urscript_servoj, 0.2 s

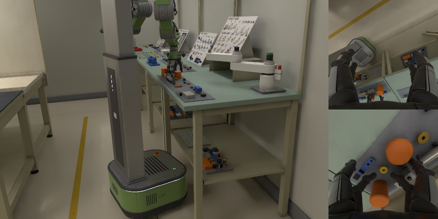R joints -55 4 35 49 146 107 -10, 337 171 822, 0 0 -100, -86 -51 0, 120, tips 19 -71 148, 18 66 148, -18 25 147, -18 -25 147. L joints 100 -28 67 77 111 159 -123, 22 539 992, 0 0 -100, 69 73 0, 126, tips 18 74 147, 18 -74 147, -18 -74 147, -18 74 147. Torso joints 810. Base. Camera -659 -1601 1196, 43 85 -30, 88 -46 -4
servoj([-0.9596, 0.0646, 0.6107, 0.8631, 2.5524, 1.8657, -0.1693]) # right
rq_move(12) # right
set_thumb([0.019, -0.071, 0.148]) # right
set_index([0.018, 0.066, 0.148]) # right
set_middle([-0.018, 0.025, 0.147]) # right
set_ring([-0.018, -0.025, 0.147]) # right
servoj([1.7450, -0.4835, 1.1717, 1.3455, 1.9326, 2.7717, -2.1400]) # left
rq_move(0) # left
set_thumb([0.018, 0.074, 0.147]) # left
set_index([0.018, -0.074, 0.147]) # left
set_middle([-0.018, -0.074, 0.147]) # left
set_ring([-0.018, 0.074, 0.147]) # left
set_torso([0.810])
set_base([0.000, 0.000, 0.0000])

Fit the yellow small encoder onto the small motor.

servoj([-0.9610, 0.0876, 0.5599, 0.8448, 2.5863, 1.7958, -0.1349]) # right
rq_move(0) # right
set_thumb([0.019, -0.074, 0.147]) # right
set_index([0.018, 0.068, 0.148]) # right
set_base([0.000, 0.000, -0.0002])
